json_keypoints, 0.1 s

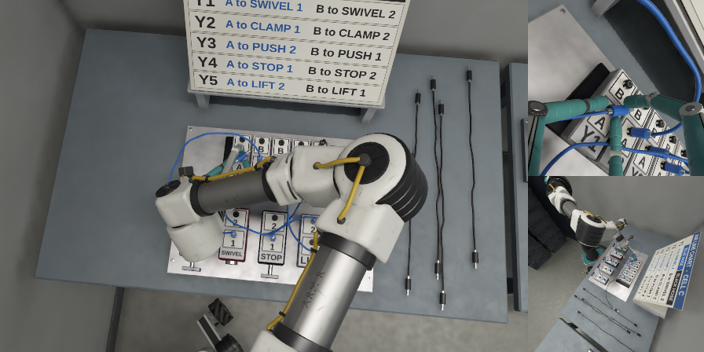R 417 -510 67, 39 -60 -70, -54 -76 36, 21, tips 0 -17 199, 15 9 200, -15 8 200. Base. Camera 148 -366 1083, 19 -15 -97, -64 -77 -1
{"arm": {"points": [370.0, -437.2, 150.5, 427.9, -493.8, 59.6, 405.8, -525.2, 74.3], "thumb": [0.0, -17.0, 199.4], "index": [14.8, 8.7, 199.6], "middle": [-14.6, 8.2, 199.5]}, "base": [0.0, 0.0, 0.000]}

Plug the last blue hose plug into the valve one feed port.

{"arm": {"points": [377.8, -428.9, 147.3, 430.7, -493.5, 58.4, 403.6, -523.0, 74.1], "thumb": [0.0, -19.5, 200.2], "index": [14.9, 9.2, 199.2], "middle": [-15.1, 8.0, 199.6]}, "base": [0.1, 0.1, 0.000]}
